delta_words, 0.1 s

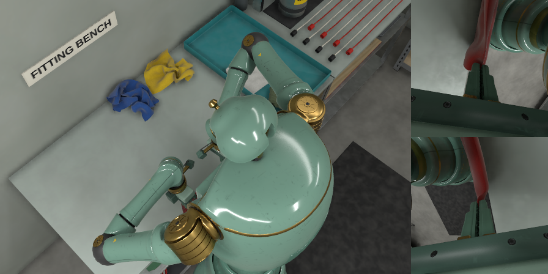R 83 1415 687, 15 97 -18, -70 23 67, 2. L -59 1414 538, 20 97 -13, 70 -24 -67, 3. Base. Camera 2330, 1 87 49, 100 -1 0

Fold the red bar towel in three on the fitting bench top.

R left 33 down 7 away 29 tipaway 2 tipleft 2 open 2 L left 34 down 8 away 29 tipaway 2 tipleft 2 open 2 B500500500
